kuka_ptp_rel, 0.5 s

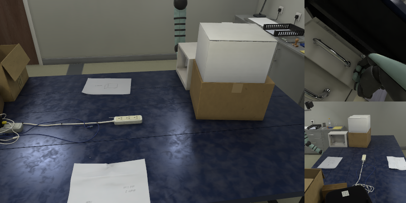R joints 28 9 51 1 29 1, 527 -273 14, 69 -39 -61, 53 -30 79, 0, tips 12 48 105, 21 45 107, 5 43 73, -11 40 66, -27 38 60. Torso joints 79. Base. Camera 1556 -1501 1019, -66 52 -55, 61 79 2

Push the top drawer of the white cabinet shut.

PTP_REL {A1 0.11, A2 3.60, A3 -5.13, A4 -0.10, A5 1.53, A6 -0.02}
